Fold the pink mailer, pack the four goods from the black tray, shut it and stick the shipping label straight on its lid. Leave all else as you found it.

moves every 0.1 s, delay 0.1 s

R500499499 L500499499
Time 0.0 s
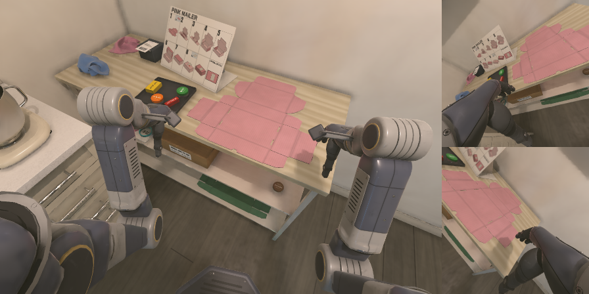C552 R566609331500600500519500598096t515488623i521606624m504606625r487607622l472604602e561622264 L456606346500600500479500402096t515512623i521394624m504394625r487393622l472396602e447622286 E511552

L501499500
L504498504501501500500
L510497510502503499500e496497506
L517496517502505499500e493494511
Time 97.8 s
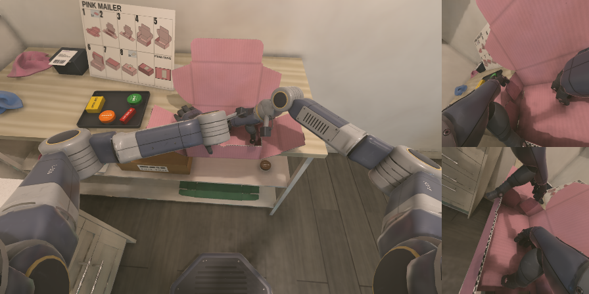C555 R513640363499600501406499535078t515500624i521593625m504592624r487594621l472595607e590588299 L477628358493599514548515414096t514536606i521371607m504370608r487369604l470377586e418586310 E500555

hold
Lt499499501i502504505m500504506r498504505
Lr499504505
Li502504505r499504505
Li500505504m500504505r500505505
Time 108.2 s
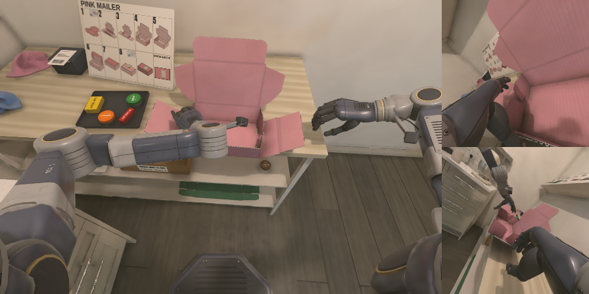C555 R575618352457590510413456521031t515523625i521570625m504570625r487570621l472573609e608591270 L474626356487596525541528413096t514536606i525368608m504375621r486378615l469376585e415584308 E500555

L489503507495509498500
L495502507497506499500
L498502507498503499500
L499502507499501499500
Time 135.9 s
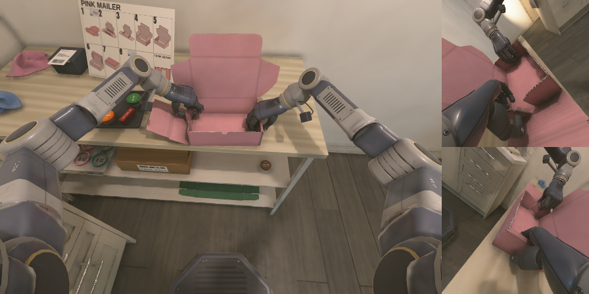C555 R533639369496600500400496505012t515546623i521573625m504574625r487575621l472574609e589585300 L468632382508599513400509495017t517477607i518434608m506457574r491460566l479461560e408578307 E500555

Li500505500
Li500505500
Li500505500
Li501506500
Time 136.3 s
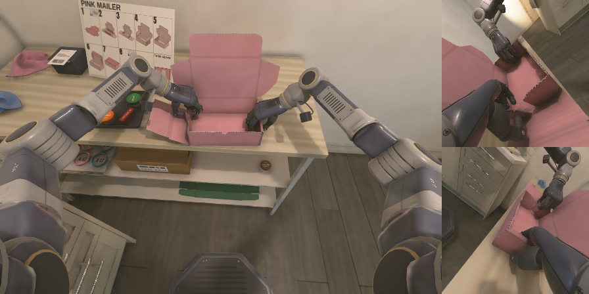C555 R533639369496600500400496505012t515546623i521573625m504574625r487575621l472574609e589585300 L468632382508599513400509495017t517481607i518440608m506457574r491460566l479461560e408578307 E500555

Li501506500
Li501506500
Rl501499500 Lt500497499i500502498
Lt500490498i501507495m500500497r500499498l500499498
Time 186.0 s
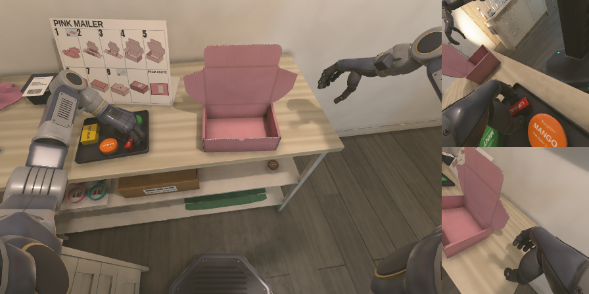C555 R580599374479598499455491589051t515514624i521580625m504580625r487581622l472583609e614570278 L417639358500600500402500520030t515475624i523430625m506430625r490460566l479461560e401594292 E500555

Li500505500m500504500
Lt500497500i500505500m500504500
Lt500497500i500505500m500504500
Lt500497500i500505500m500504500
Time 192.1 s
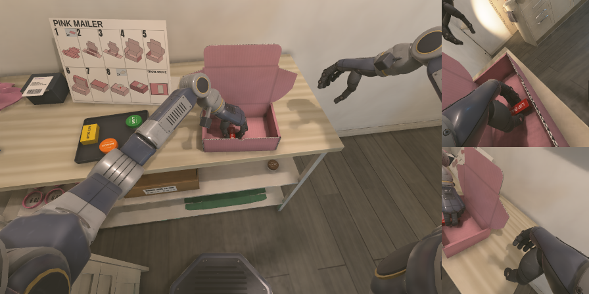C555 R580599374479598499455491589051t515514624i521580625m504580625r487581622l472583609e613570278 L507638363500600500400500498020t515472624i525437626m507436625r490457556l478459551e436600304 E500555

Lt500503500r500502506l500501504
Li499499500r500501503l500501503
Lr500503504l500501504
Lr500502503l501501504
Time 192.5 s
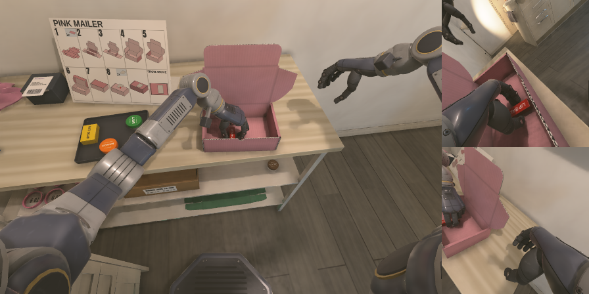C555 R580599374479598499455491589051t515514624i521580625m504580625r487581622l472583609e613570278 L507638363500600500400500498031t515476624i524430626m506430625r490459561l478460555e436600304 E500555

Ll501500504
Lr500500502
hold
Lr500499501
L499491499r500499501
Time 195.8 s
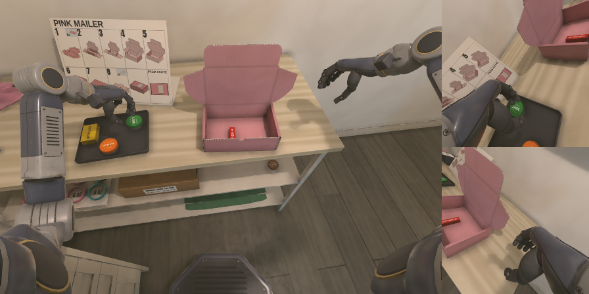C555 R580599375479598499455491589051t515514624i521580625m504580625r487581622l472583609e614570278 L417615364501600500456500410031t515476624i524430626m506430625r490460566l479461560e403607279 E500555

L473499502500482500500
L473500502500482500500
L473499502501482501500
L472498502501482501500
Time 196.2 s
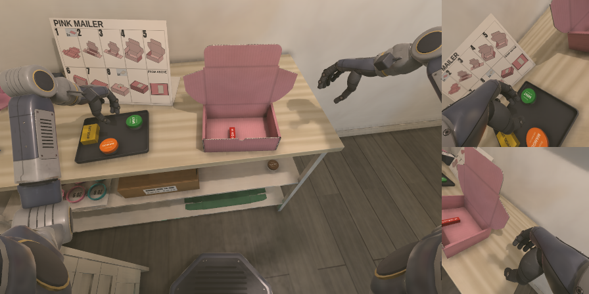C555 R580599375479598499455491589051t515514624i521580625m504580625r487581622l472583609e614570278 L405615365500600500482500402031t515476624i524430626m506430625r490460566l479461560e403608277 E500555

L472499502500482500500
L469503501500482500500e494497499
L464508500500483500500
L462515498500488501500
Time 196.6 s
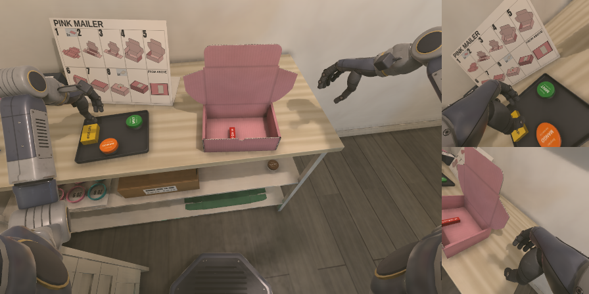C555 R580599375479598499455491589051t515514624i521580625m504580625r487581622l472583609e614570278 L393615366500600500510500400031t515476624i524430626m506430625r490460566l479461560e401607277 E500555

L462521496500494501500
L472519495500497500500
L487509497
hold
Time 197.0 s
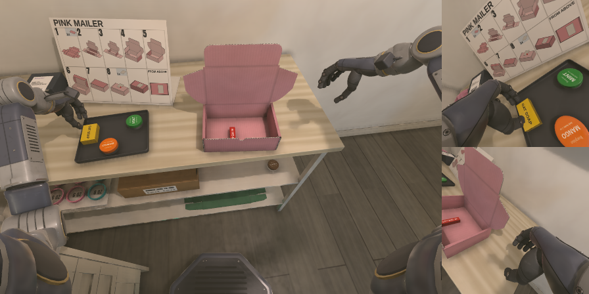C555 R580599375479598499455491589051t515514624i521580625m504580625r487581622l472583609e614570278 L378622365500600500522500402031t515476624i524430626m506430625r490460566l479461560e400607274 E500555

hold
hold
hold
L501500499
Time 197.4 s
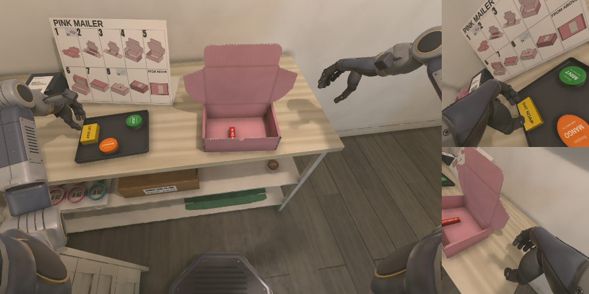C555 R580599375479598499455491589051t515514624i521580625m504580625r487581622l472583609e614570279 L377623365500600500522500402031t515476624i524430626m506430625r490460566l479461560e400608274 E500555

L501500500
hold
L501499499
hold
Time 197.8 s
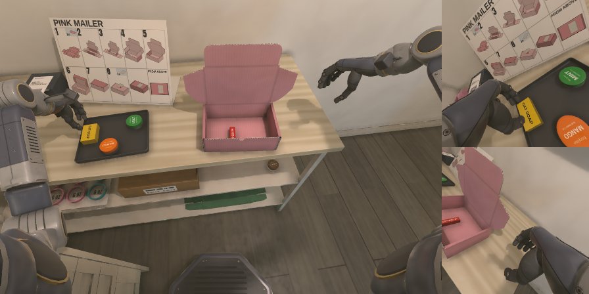C555 R580599375479598499455491589051t515514624i521580625m504580625r487581622l472583609e614570279 L377623365500600500522500402031t515476624i524430626m506430625r490460566l479461560e400608274 E500555

hold
L500502499t500508500i500492500m500492500
L500505499t500516500i500484500m500483500
L500506499t500524500i500476500m500476500
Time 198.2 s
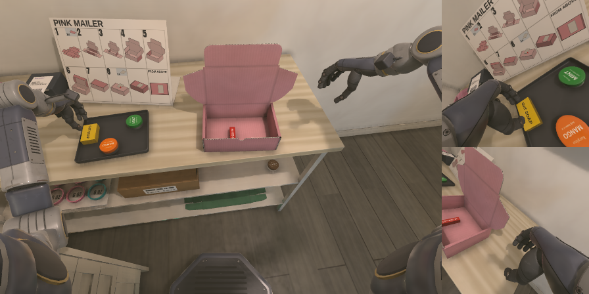C555 R580599375479598499455491589051t515514624i521580625m504580625r487581622l472583609e614570279 L377624365500600500522500402038t515480624i524426626m507426625r490460566l479461560e401608274 E500555

L500505499t500523500i500479500m500476500
L500506500t500517500
L500507500i500492499
L500507499
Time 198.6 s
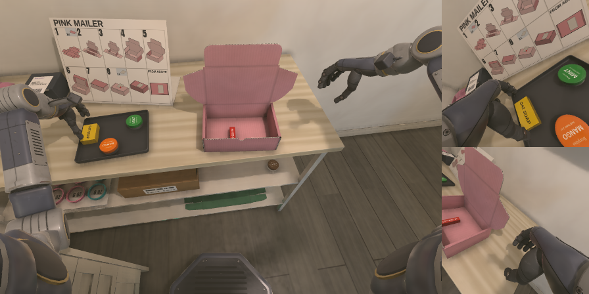C555 R580599375479598499455491589051t515514624i521580625m504580625r487581622l472583609e614570279 L377627366500600500522500402089t515506625i524403626m507400625r490460566l479461560e401609273 E500555

L500506499
L500505499
L501506499
L500511500
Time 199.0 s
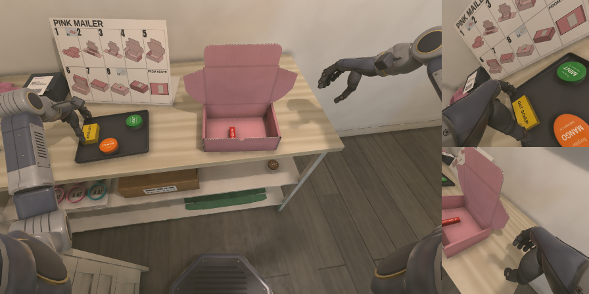C555 R580599375479598499455491589051t515514624i521580625m504580625r487581622l472583609e614570279 L378629366500600500522500402093t515507625i524399625m507399625r490460566l479461560e402610272 E500555

L500516500
L500518499
L500517499
L500510499
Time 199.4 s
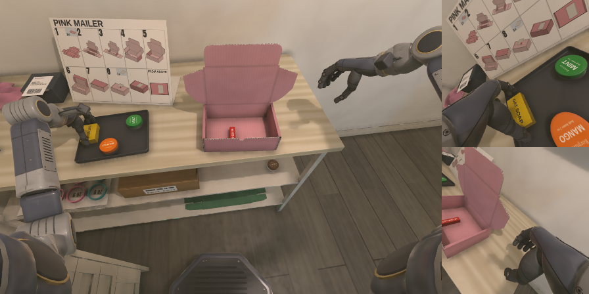C555 R580599375479598499455491589051t515514624i521580625m504580625r487581622l472583609e614570278 L378637366500600500522500402093t515507625i524399625m507399625r490460566l479461560e404612271 E500555

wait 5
L499499499
hold
hold
hold
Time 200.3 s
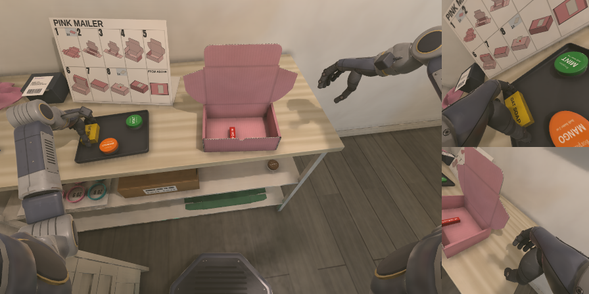C555 R580599375479598499455491589051t515514624i521580625m504580625r487581622l472583609e614570279 L377638366500600500522500402093t515507625i524399625m507399625r490460566l479461560e405612271 E500555

Lt500496500i500505500m500505500
hold
Li500505500m500505500
Lt500497500i500505500m500505500
Lt500496500i500505500m500505500
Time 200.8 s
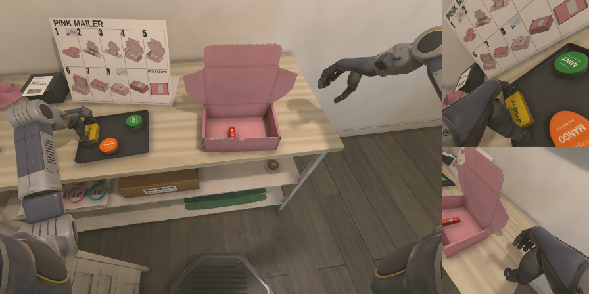C555 R580599375479598499455491589051t515514624i521580625m504580625r487581622l472583609e614570279 L377638366500600500522500402083t515503625i524405625m507404625r490460566l479461560e405612271 E500555

Li500505500m500505500
Lt500497500i500505500m500505500
Lt500497500i500505500m500505500
Lt500497500i500505500m500505500
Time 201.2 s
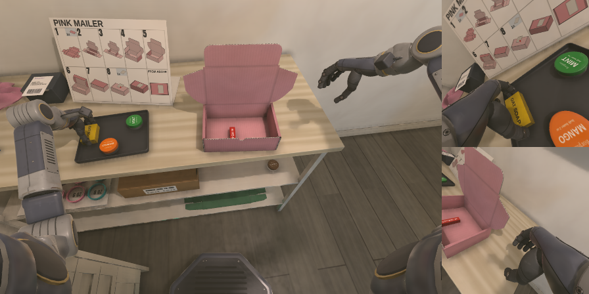C555 R580599375479598499455491589051t515514624i521580625m504580625r487581622l472583609e614570279 L377638366500600500522500402074t515499625i524411625m506410625r490460566l479461560e405612271 E500555

Lt499500500i500501500m500501500
Lt500491500i500504500m500504499r500500499l500500499
Lt500481500i499508500m500507499r500500497l500500497
Lt501474500i499511500m500510499
Lt501476500m500511499r500500497
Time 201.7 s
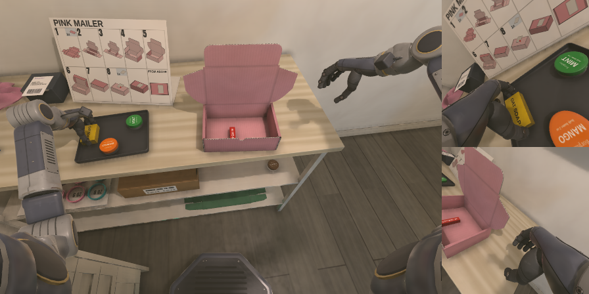C555 R580599375479598499455491589051t515514624i521580625m504580625r487581622l472583609e614570279 L377638366500600500522500402070t515498625i524412625m507412625r490460564l479461558e405612271 E500555

Lt502475499i499514500m499513499r500500497l501499498
Lm499513498l501499498
Lr500500497l501499498
Lr500500497l500500498
hold
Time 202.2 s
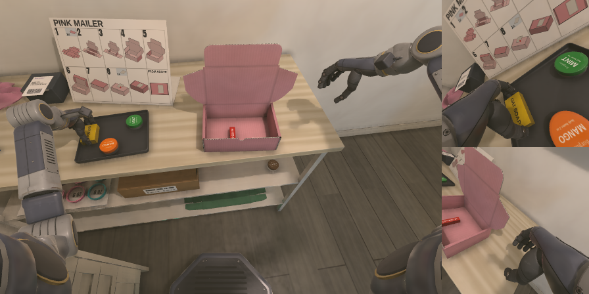C555 R580599375479598499455491589051t515514624i521580625m504580625r487581622l472583609e614570279 L377638366500600500522500402069t515497625i523413626m506413625r490460560l479460555e405612271 E500555

Lr500499497l500500498
L500496499
L500489499
L500478499t501476498r499499499l500499499
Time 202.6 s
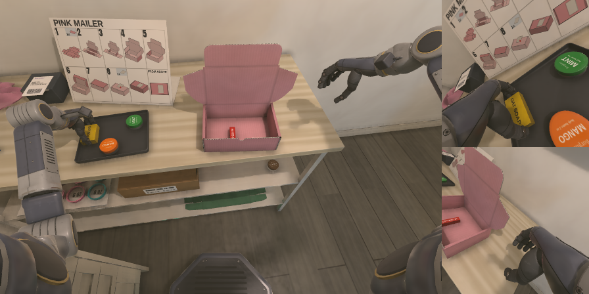C555 R580599375479598499455491589051t515514624i521580625m504580625r487581622l472583609e614570279 L377638366500600500522500402069t516497625i523413626m506413625r490459557l479460553e405612271 E500555

L500467498e489489506
L500469498e489489505
L500484498r500499499l500499499
L501496499500500500500
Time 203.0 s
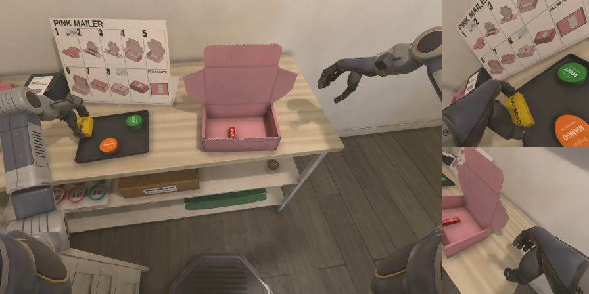C555 R580599375479598499455491589051t515514624i521580625m504580625r487581622l472583609e614570278 L377627365500600500522500402069t516497624i523413626m506413625r490458557l478459552e401609273 E500555

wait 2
L500500499
hold
L500500499t500475499r500499500
L500500499
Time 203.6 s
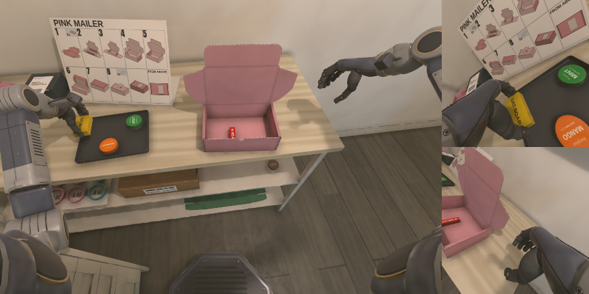C555 R580599375479598499455491589051t515514624i521580625m504580625r487581622l472583609e614570278 L377626366500600500522500402069t515497624i523413626m506413625r490457556l478458551e401609273 E500555

hold
hold
L522494497500501500500
L545490496500502500500
L554490496500502500500
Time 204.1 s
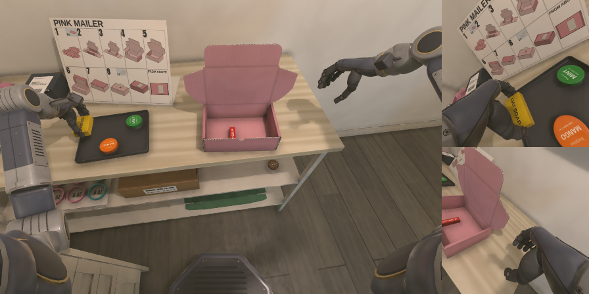C555 R580599375479598499455491589051t515514624i521580625m504580625r487581622l472583609e614570278 L381625365500600500522500402069t515497624i523413626m506413625r490457556l478458551e402610273 E500555

L554491496500502500500
L554492495500502500500
L554491494500502500500e510503505
L554491494500502500500
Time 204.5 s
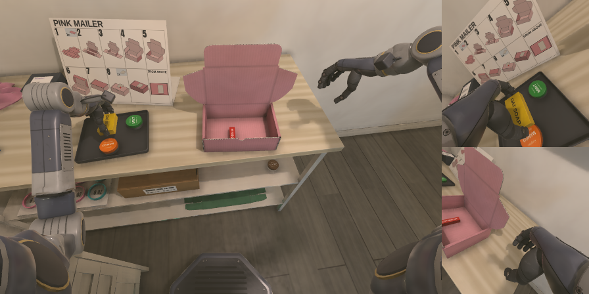C555 R580599375479598499455491589051t515514624i521580625m504580625r487581622l472583609e614570278 L405622364499600501519501402069t515497624i523413626m506413625r490457556l478458551e409614273 E500555

L553491494500502500500
L554491494499502499500
L554491493499502499500
L553491494500502500500
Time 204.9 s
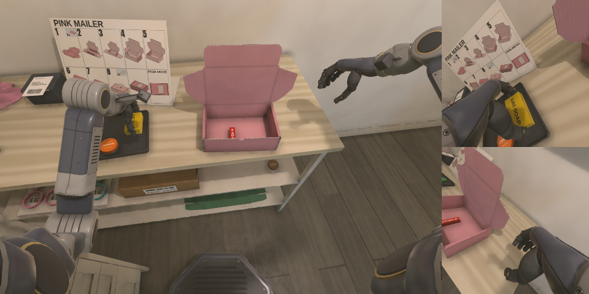C555 R580599375479598499455491589051t515514624i521580625m504580625r487581622l472583609e614570279 L428618361500600500516501401069t515497624i523413626m506413625r490457556l478458551e414615277 E500555

L552491495500502500500e511494519
L553490495500503500500e511491522
L554490496e516490524
L556493498500502499500e520489526
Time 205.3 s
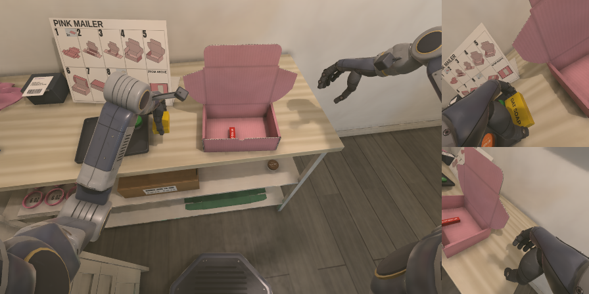C555 R580599375479598499455491589051t515514624i521580625m504580625r487581622l472583609e614570278 L452614359499600501513501401069t515497624i523413626m506413625r490457556l478458551e419612285 E500555

L556495501500502499500
L554497504500502500500
L553499504500502500500
L553500504500502499500
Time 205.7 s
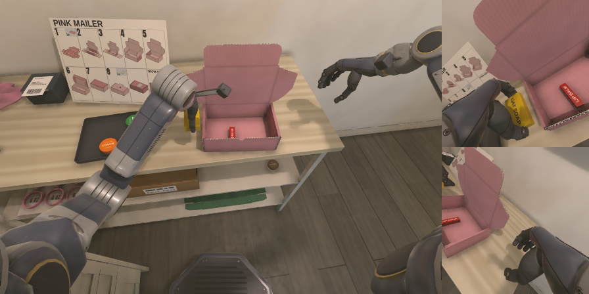C555 R580599375479598499455491589051t515514624i521580625m504580625r487581622l472583609e614570278 L477612360499600500510500401069t515497624i523413626m506413625r490457556l478458551e429607296 E500555

L553500504
L553500504501502500500e532483516
L554501504501502500500e533482514
L554502504500502499500e536481512
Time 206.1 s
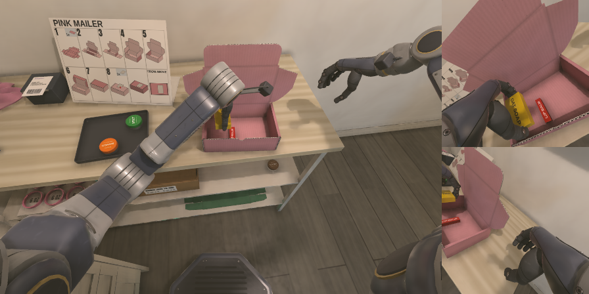C555 R580599375479598499455491589051t515514624i521580625m504580625r487581622l472583609e613570278 L500613362499600500507500400069t515497624i523413626m506413625r490457556l478458551e443601303 E500555

L554502505500502499500
L550504507t502475499m500512499
L544510508501501499500
L527526508
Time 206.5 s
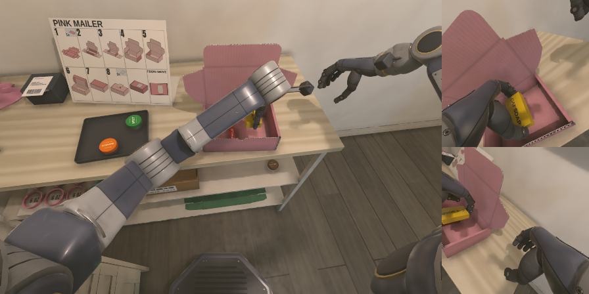C555 R580599374479598499455491589051t515514624i521580625m504580625r487581622l472583609e613570278 L524614365499600500505500400069t515497624i523413626m506413625r490457556l478458551e460592307 E500555

L510540508
L500544505
L497539501
L497529500
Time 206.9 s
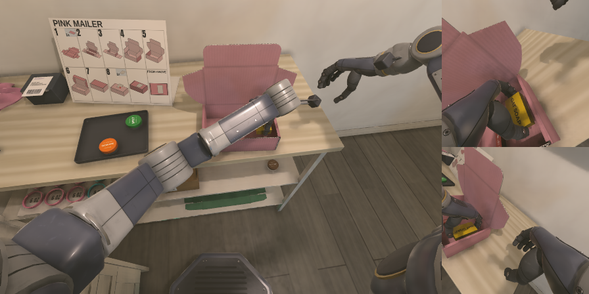C555 R580599374479598499455491589051t515514624i521580625m504580625r487581622l472583609e613570278 L532629368500600500505500400069t515498624i523413626m506413626r490457556l478458551e465594304 E500555

L498520500500501500500
L499510499e499499500
hold
hold
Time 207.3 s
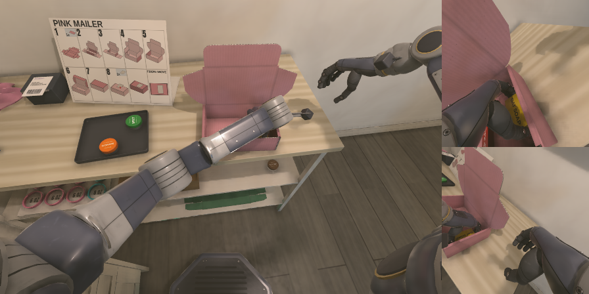C555 R580599375479598499455491589051t515514624i521580625m504580625r487581622l472583609e613570278 L532639369500600500504501400069t515498624i523413626m506413626r490457556l478458551e464597303 E500555

hold
Lt501481500i499509500m500509499
Lt500494501i500503500m500503500
Lt500501500i500499500m500499500
Lt500502500i500498500m500498500
Lt500503500i500497500m500497500
L499500499t500504500i500496500m500496500
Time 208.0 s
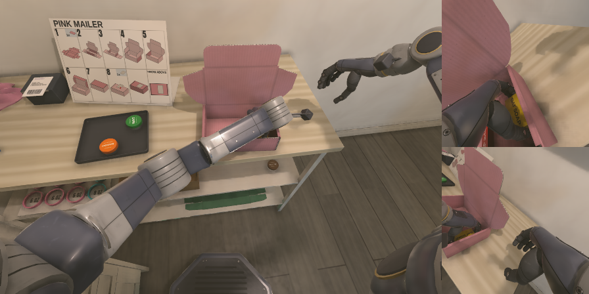C555 R580600375479598499455491589051t515514624i521580625m504580625r487581622l472583609e613570278 L532639369500600500504500400074t515500624i523411626m506411626r490457556l478458551e464597303 E500555

Lt500505500i500492500m500492500r500502503l501502502
L499499499t500502500r500501503l500501503
Lr500502507l500501504
Lr500501504l500501503
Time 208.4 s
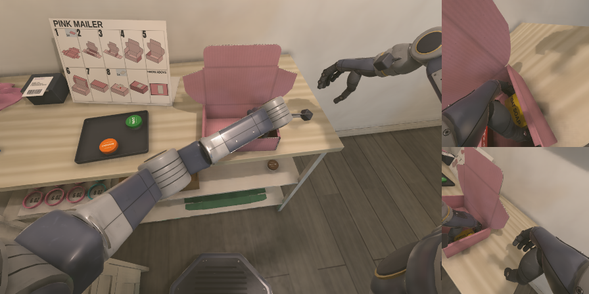C555 R580599375479598499455491589051t515514624i521580625m504580625r487581622l472583609e613570278 L532639369500600500504500400086t515505624i523403626m506403626r490458558l478459553e464597303 E500555

Ll501503504
Lr500500502l501502503
Ll501500504
Lr500500502l500500502
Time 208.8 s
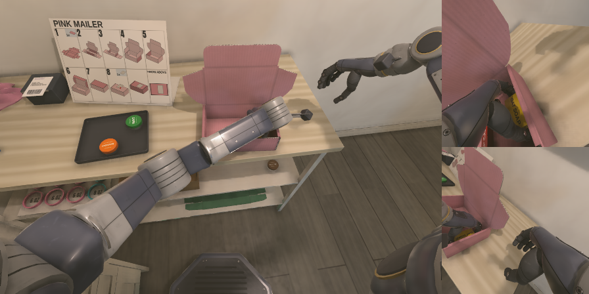C555 R580599375479598499455491589051t515514624i521580625m504580625r487581622l472583609e613570278 L532639369500600500504500400086t515504624i523403626m506403626r490459563l479462557e464597303 E500555

Lr500500502
Ll500500501
Lr500500502
hold
L498498499
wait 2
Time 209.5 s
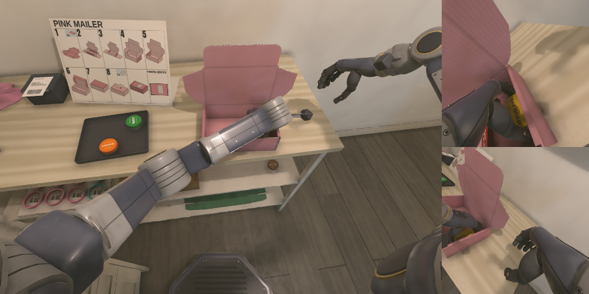C555 R580600375479598499455491589051t515514624i521580625m504580625r487581622l472583609e613570278 L532639369500600500504500400086t515504624i523403626m506403626r490459566l479461560e464597303 E500555

hold
L499485499
L500469499
L500456497
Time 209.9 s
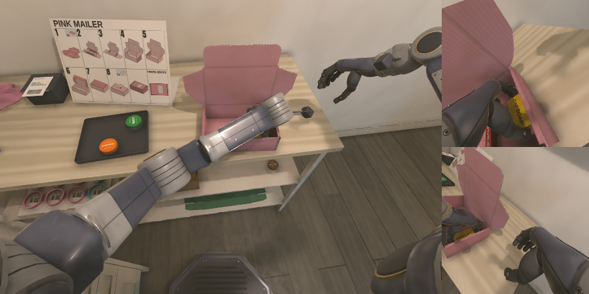C555 R580600374479598499455491589051t515514624i521580625m504580625r487581622l472583609e613570278 L532635369500600500504500400086t515504624i523403626m506403626r490459566l479461560e464596303 E500555

L497453493
L483461491
L466475490
L453489492e465514500
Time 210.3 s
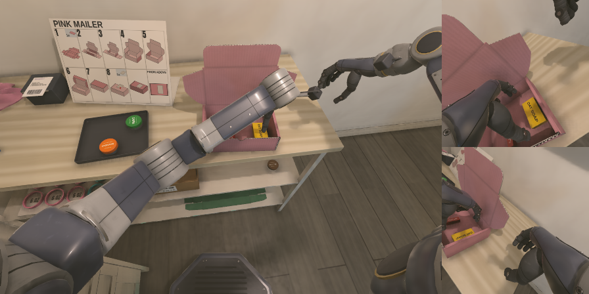C555 R580600375479598499455491589051t515514624i521580625m504580625r487581622l472583609e613570278 L527617366500600501504501400086t515504624i523403626m506403626r490459566l479461560e463592306 E500555

L447496494e461516497
L445500494e462518491
L446502493e464519487
L447501492e465517485
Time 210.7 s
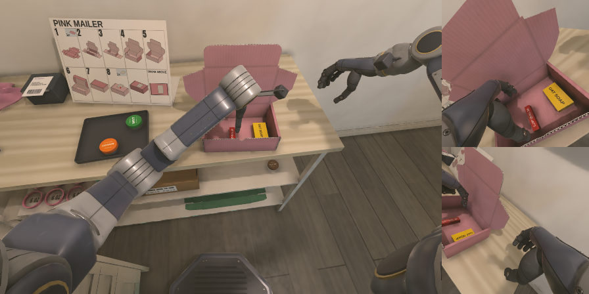C555 R580599374479598499455491589051t515514624i521580625m504580625r487581622l472583609e613570278 L505615364500600501504501400086t515504624i523403626m506403626r490459566l479461560e447600304 E500555

L447500492
L446500493
L446501492
L447500492500502500500
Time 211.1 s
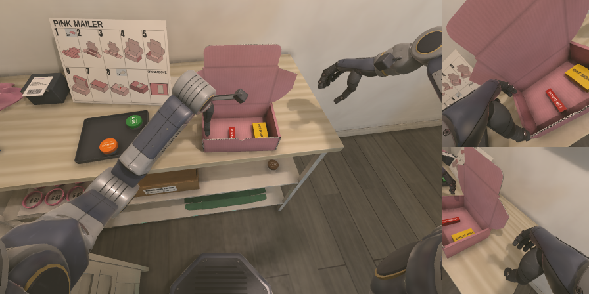C555 R580599375479598499455491589051t515514624i521580625m504580625r487581622l472583609e613570278 L482616361500600501504501400086t515504624i523403626m506403626r490459566l479461560e432607296 E500555

L447499493500504500500e473510477
L447500493500508501500e473508476
L449500493500513501500
L452499494500516500500
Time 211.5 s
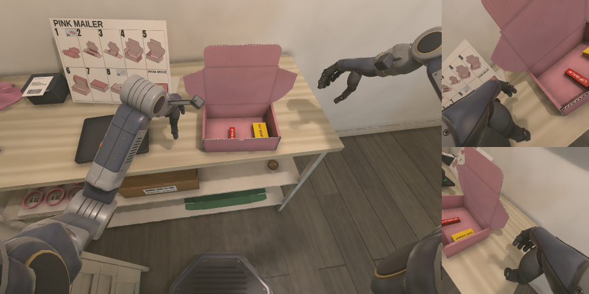C555 R580599375479598499455491589051t515514624i521580625m504580625r487581622l472583609e614570278 L459616358500600501494501400086t515504624i523403626m506403626r490459566l479461560e421613285 E500555

L455499494499517500500
L456499494499518500500
L456498495500518500500
L457497495500518500500
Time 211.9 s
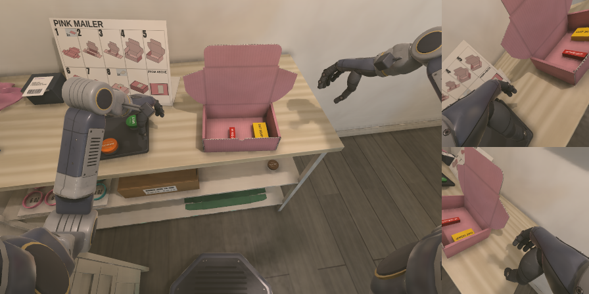C555 R580599375479598499455491589051t515514624i521580625m504580625r487581622l472583609e614570278 L439616356500600500468500405086t515504624i523403626m506403626r490459566l479461560e413614276 E500555

L457497495500518500500
L456497495500518500500
L456499494500517500500e479487498
L456504493500515500500e481488496
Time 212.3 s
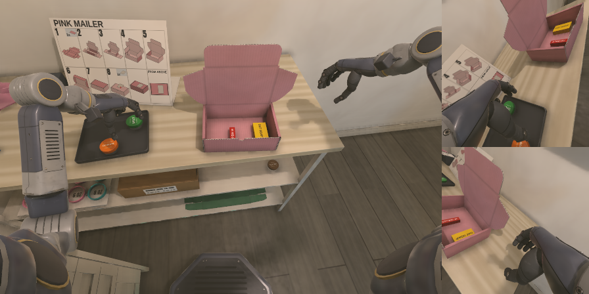C555 R580599375479598499455491589051t515514624i521580625m504580625r487581622l472583609e614570279 L421614354500600500444501417086t515504624i523403626m506403626r490459566l479461560e405611274 E500555

L456511493500512501500e485492495
L460518493500507501500e491497493
L466521494
L481514496500501500500
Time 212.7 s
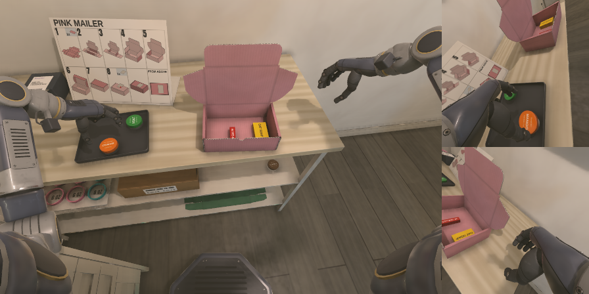C555 R580599375479598499455491589051t515514624i521580625m504580625r487581622l472583609e614570279 L403620351500600500432500426086t515504624i523403626m506403626r490459566l479461560e399608271 E500555

L494505498
hold
hold
hold
